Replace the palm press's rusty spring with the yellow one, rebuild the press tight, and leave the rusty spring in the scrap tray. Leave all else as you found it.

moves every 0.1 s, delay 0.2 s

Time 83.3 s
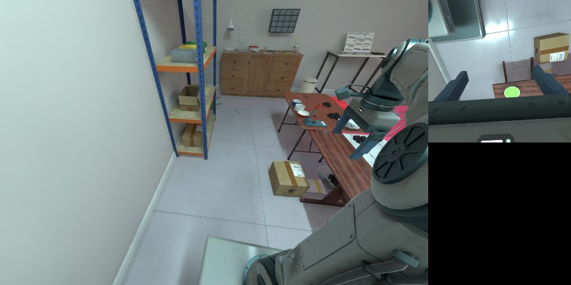C541 R600576338500600500514500599110e550522266 E507542

hold
hold
hold
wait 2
B501500501
B507500501
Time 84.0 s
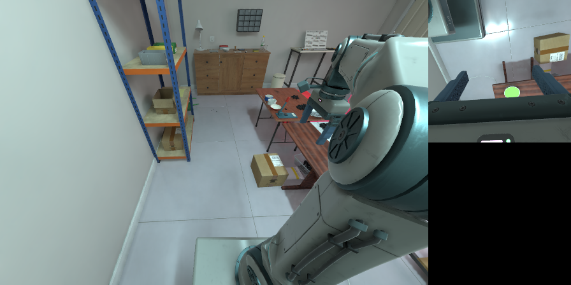C541 R586576349500600500501500600110e545522272 E500542

B518500503
B531500504
B543500506
B553500507
B560500508
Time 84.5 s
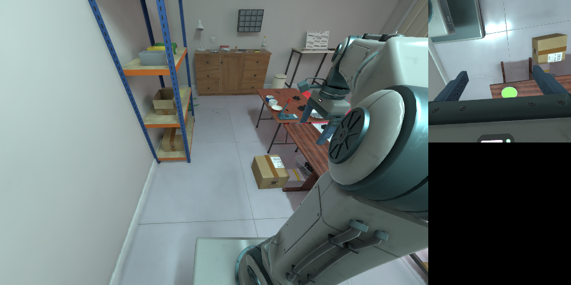C541 R586576349500600500501500600110e545522272 E500542

B566501509
B569501510
B570501509
B567500507
B563500507
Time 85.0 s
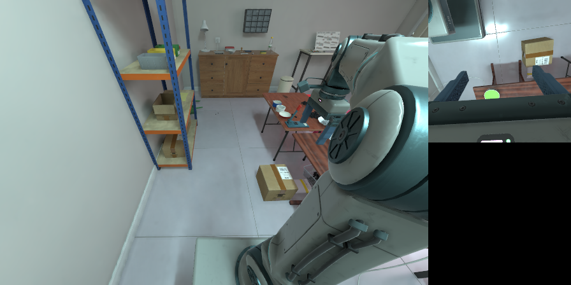C541 R585576349500600500501500600110e545522271 E500542

B556500507
B547500507
B536500505
B525500503
B512500502
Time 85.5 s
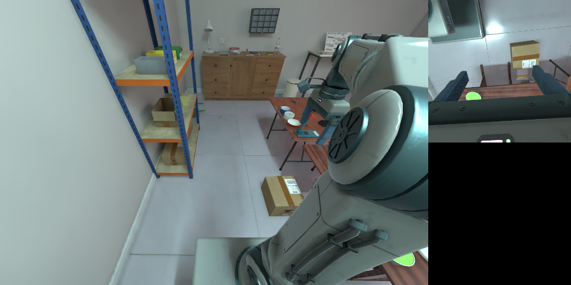C542 R585576349500600499501501600110e545522271 E500542

B505500500
B505500500
B512500499
B518500499
B524500499
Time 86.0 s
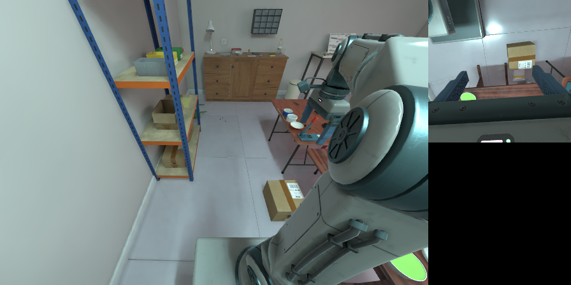C541 R586576349500600500501500600110e545522272 E500542

B529500500
B535500500
B540500501
B544500501
B549500501
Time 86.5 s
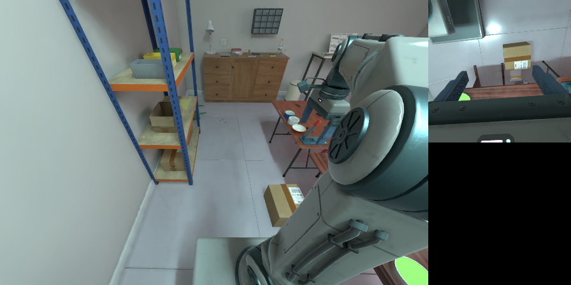C541 R586576349500600500501500600110e545522272 E500542

B553500500
B558500500
B562500500
B565500500
B568500500
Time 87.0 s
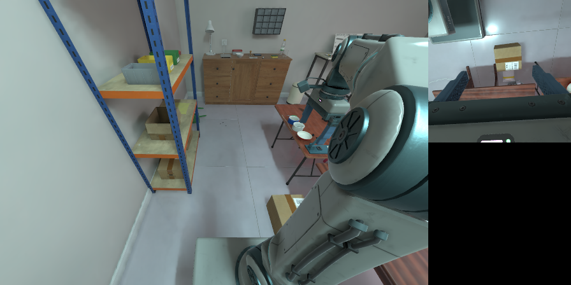C541 R585576349500600500501500600110e545522272 E500542

B571500500
B574500500
B576500501
B577500501
B579500501
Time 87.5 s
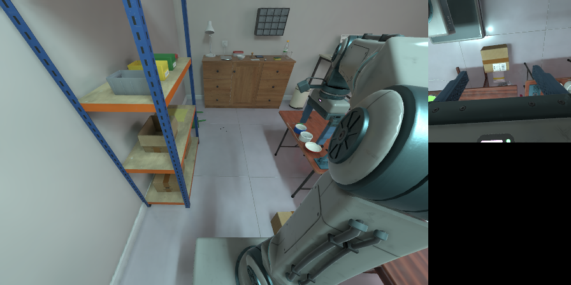C541 R586576349500600500501500600110e545522271 E500542

B580500500
B580500500
B579500500
B579500500
B579500500
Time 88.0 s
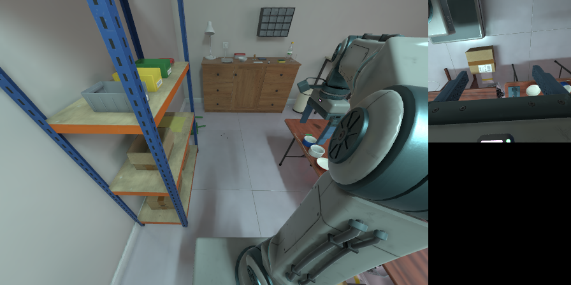C541 R585576349500600500501500600110e545522271 E500542

B578500500
B576500500
B573500500
B571500500
B569500501
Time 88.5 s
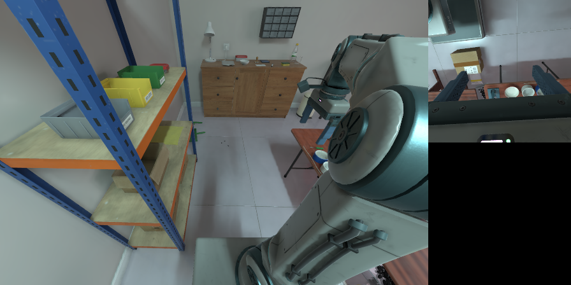C541 R586576349500600500501500600110e545522271 E500542

B566500501
B562500501
B557500500
B553500500
B549500500
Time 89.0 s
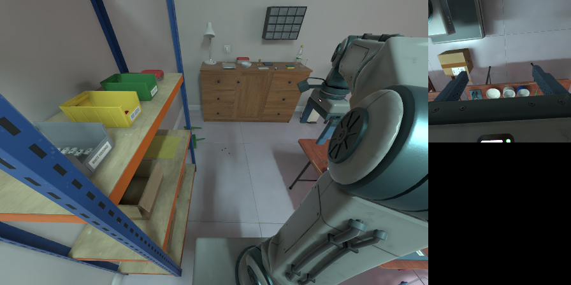C541 R585576349500600499501501600110e545522271 E500542

B545500500
B540500500
B535500500
B529500500
B524500500
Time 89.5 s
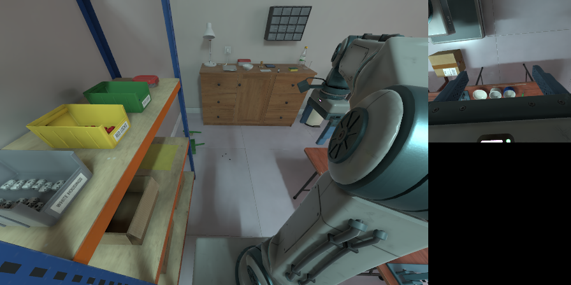C541 R586576349500600499501501600110e545522271 E500542

B518500500
B513500500
B507500500
B504500499
B507500497
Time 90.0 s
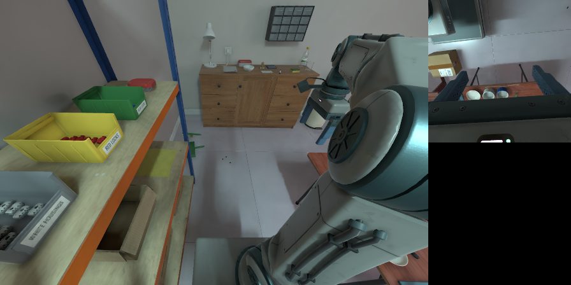C541 R585576349500600499501501600110e545522271 E500542

B516500493
B526500489
B535500485
B542500482
B550499479
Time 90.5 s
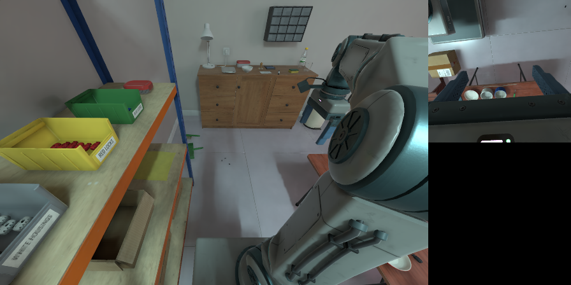C541 R586576349500600500501500600110e545522272 E500542

B556499477
B562499475
R501500500 B567499474
B571498471
B573498470
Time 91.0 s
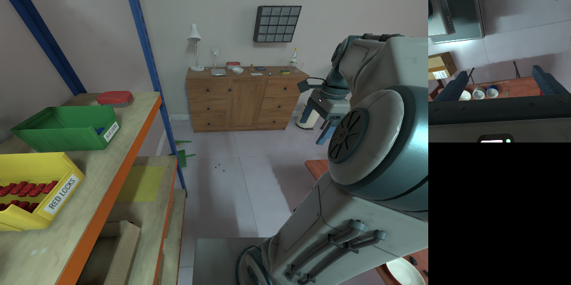C541 R585576349500600500501500600110e545522272 E500542

R500500500 B575498470
B576498471
B575498470
B573498471
B570498472
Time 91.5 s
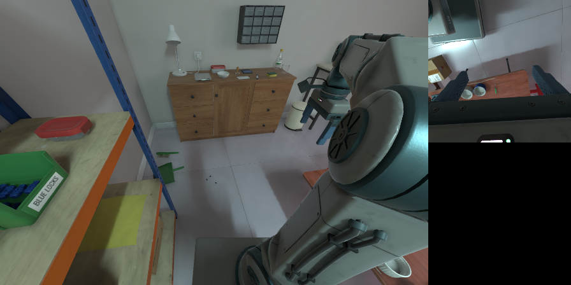C541 R586576349500600500501500600110e545522271 E500542

B566498474
B561498476
B555499479
B549499482
B541499485
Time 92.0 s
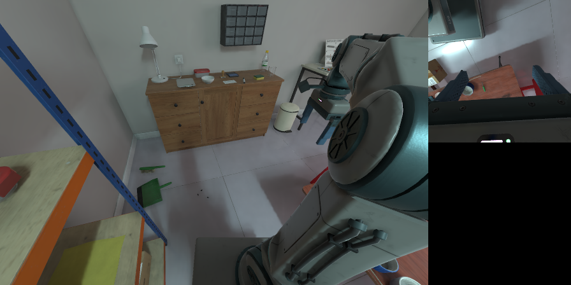C541 R586576349500600499501501600110e545522271 E500542

B533499487
B524500491
B516500495
hold
B507500499
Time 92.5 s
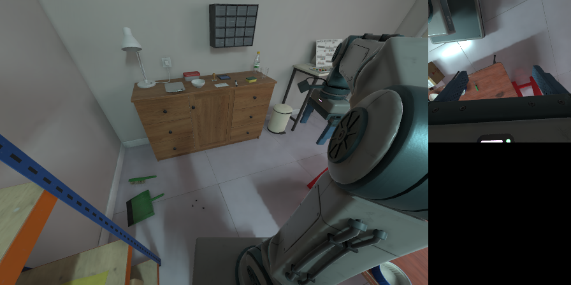C541 R586576349500600499501501600110e545522271 E500542

B514500500
B526500500
R499501502 B537500501
B546500501
B555500501
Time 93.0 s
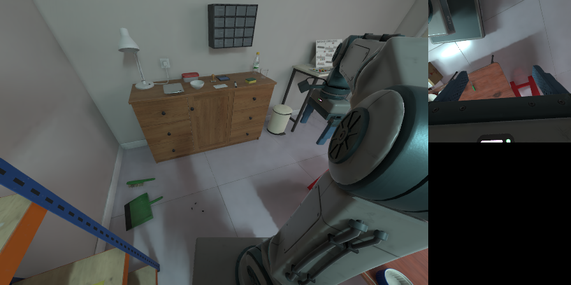C541 R586576349500600500501500600110e545522272 E500542

B562500501
B568500502
B571500502
B572500501
B572500501
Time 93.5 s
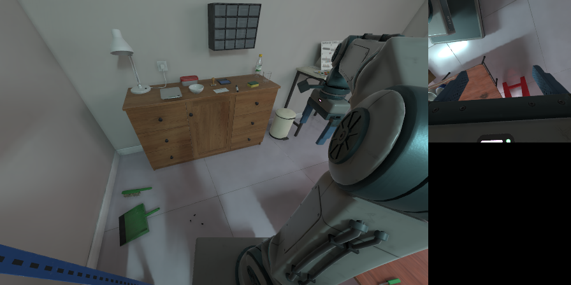C541 R585576349500600500501500600110e545522271 E500542

B570500501
B567500501
B562500501
B555500501
B546500501
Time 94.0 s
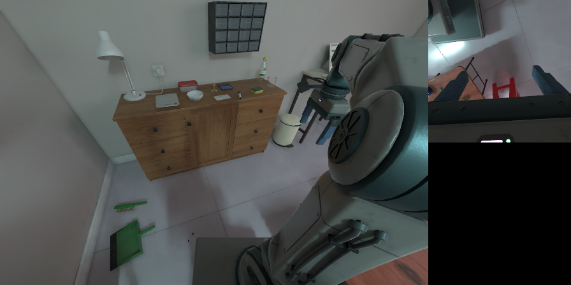C541 R585576349500600499501501600110e545522271 E500542

B536500500
B526500500
B515500500
B507500498
B509500491
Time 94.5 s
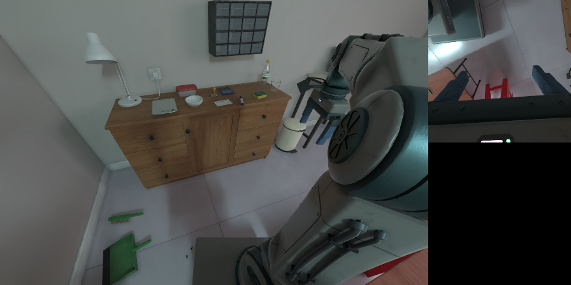C542 R585576349500600499501501600110e545522271 E500542

B518500479
R501501502 B531499466
B542498456
B552498448
B559497442
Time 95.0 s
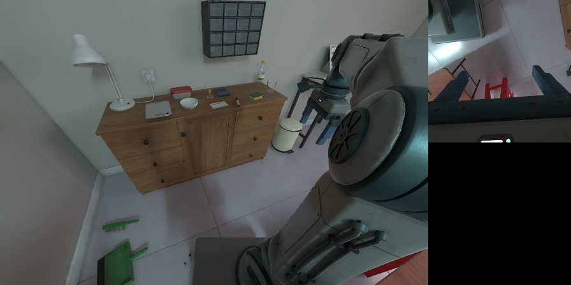C541 R586576349500600500501500600110e545522272 E500542

R501500500 B565496436
B569496430
B571495430
B571495429
B569495431
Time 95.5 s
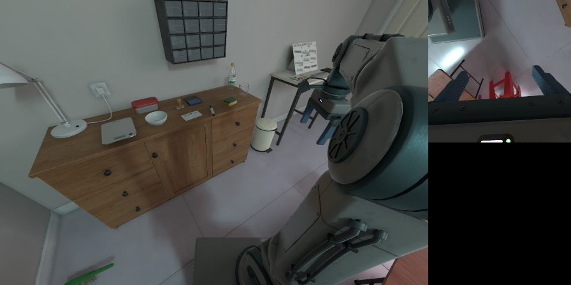C541 R586576349500600500501500600110e545522272 E500542

B566496437
B560497442
B552497449
B543498457
B533498467
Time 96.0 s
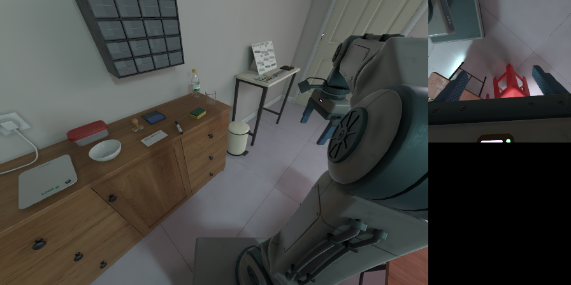C541 R586576349500600499501501600110e545522271 E500542

R499500500 B523499479
hold
hold
R499499499
hold
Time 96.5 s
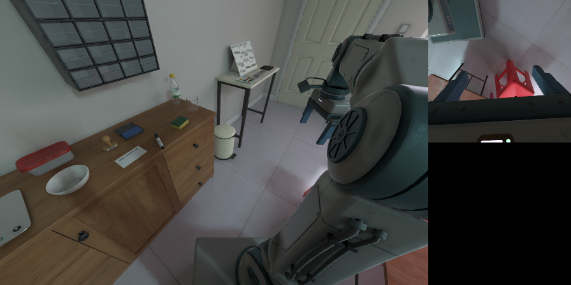C542 R586577349500600499501501600110e545522271 E500542

hold
hold
B501500500
B505500498
B511500495
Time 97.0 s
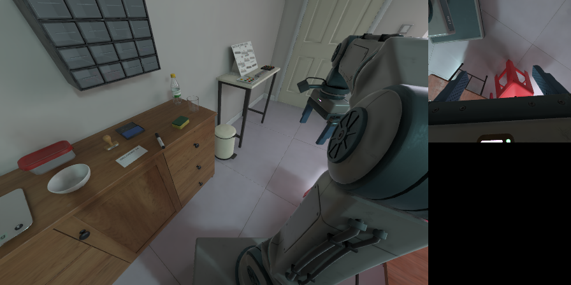C541 R586576349500600500501500600110e545522272 E500542

B518500491
B526500488
B533500485
B539499482
B544499478
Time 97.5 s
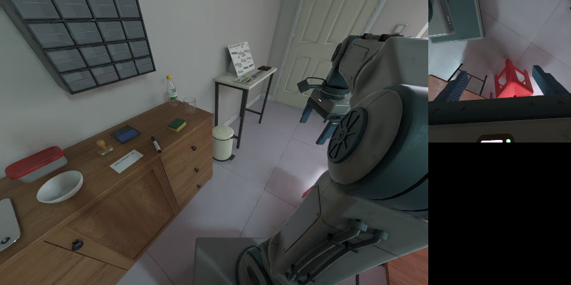C541 R586576350500600500501500600110e545522272 E500542

B550499475
B555499473
B560499469
R501500500 B565498466
B569498464
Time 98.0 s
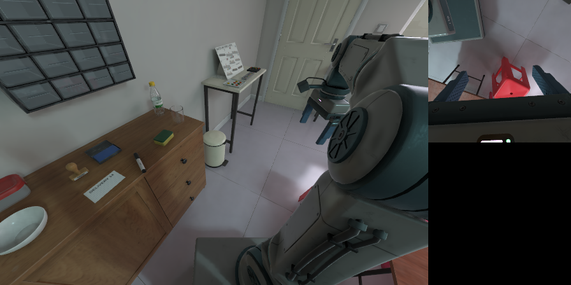C541 R586576349500600500501500600110e545522272 E500542

B572498462
B574497462
B576497459
B577497459
B578497461
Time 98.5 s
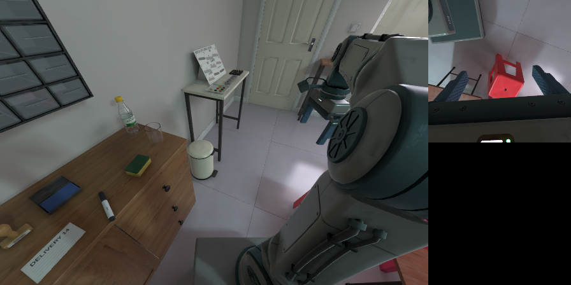C541 R586576349500600500501500600110e545522272 E500542

B578497460
B578497460
B576497461
B574497461
B572497463
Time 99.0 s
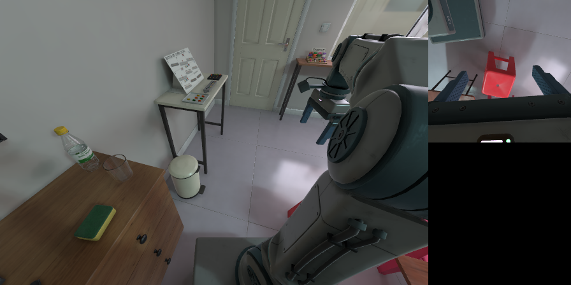C541 R586576349500600500501500600110e545522272 E500542

B569497465
B565498468
B561498470
B556498472
B551498473
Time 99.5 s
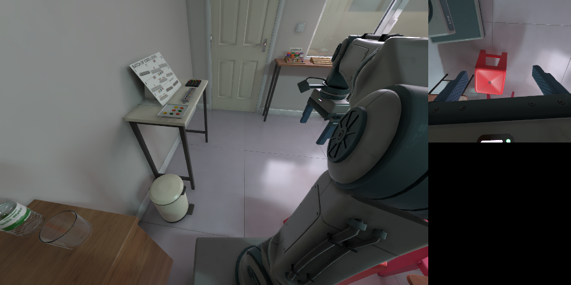C541 R586576349500600499501501600110e545522272 E500542

B545499477
B539499481
B533499484
R499500499 B526499487
R499500500 B520499492
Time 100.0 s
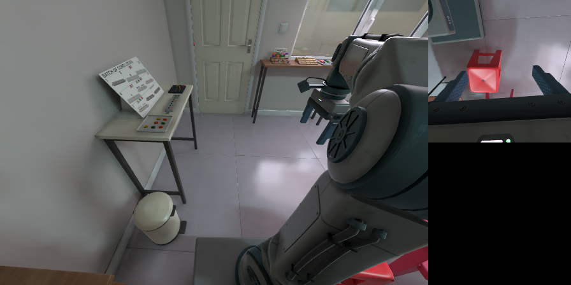C541 R586576349500600499501501600110e545522271 E500542

B513499495
hold
B505499499
B511499498
B522499498
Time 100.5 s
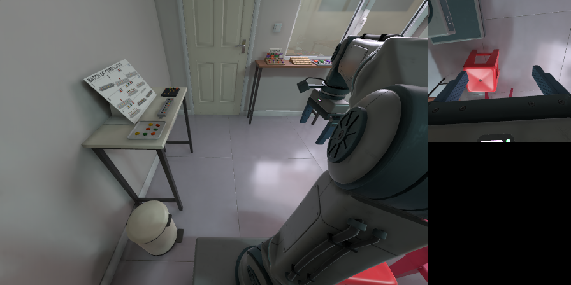C542 R585576349500600499501501600110e545522271 E500542

B532500501
B540500505
B548500506
B556500504
B562501505
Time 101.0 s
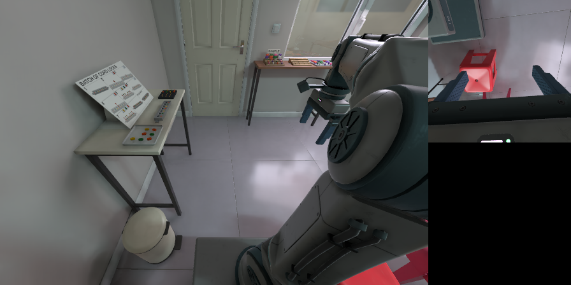C541 R585576350500600500501500600110e545522272 E500542

B567501505
B571501504
B574501502
B574501502
B574501502
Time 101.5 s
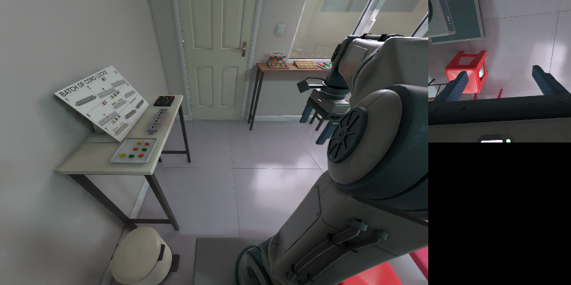C541 R585576350500600500501500600110e545522272 E500542

B572501501
B570501500
B565501499
B560501498
B553501498
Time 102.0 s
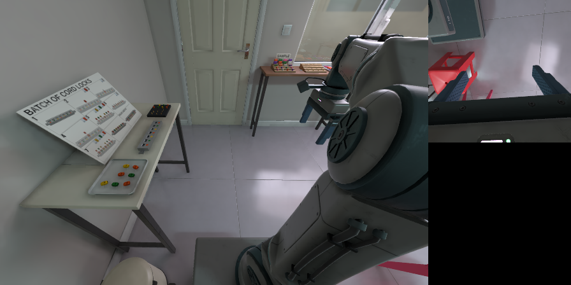C541 R585576349500600499501501600110e545522272 E500542

B546501498
B537501498
B528500498
B519500497
B510500498
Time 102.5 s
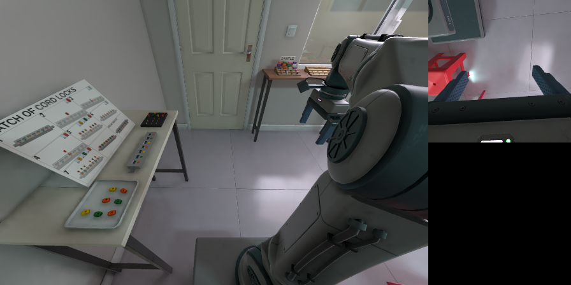C542 R585576349500600499501501600110e545522271 E500542

B504500498
B504500496
B509500492
B515500487
B521500482
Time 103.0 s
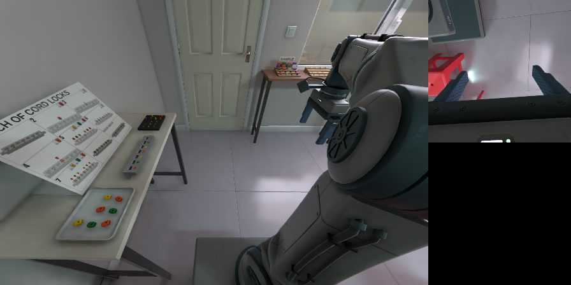C541 R585576350500600500501500600110e545522272 E500542

B525500478
R501500500 B529500474
B534499470
B539499466
B543499463
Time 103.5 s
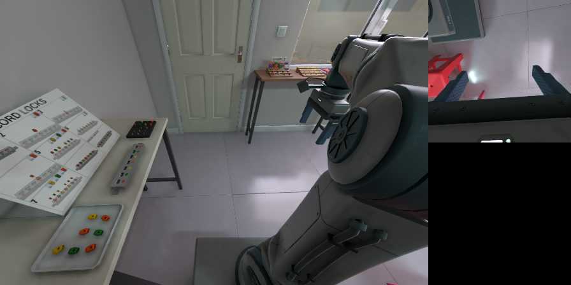C541 R586576349500600500501500600110e545522272 E500542

B546499461
B550498456
B554498452
B558497449
B561497447
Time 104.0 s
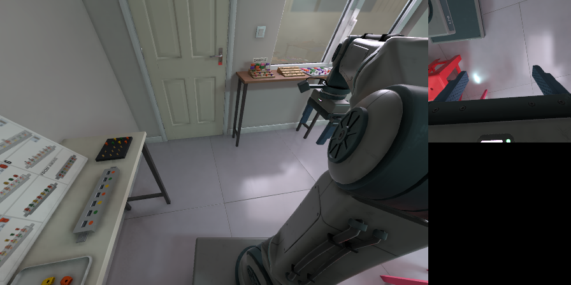C541 R586576349500600500501500600110e545522272 E500542

B564497444
B567496444
B570496441
B572496438
R501500500 B574495438
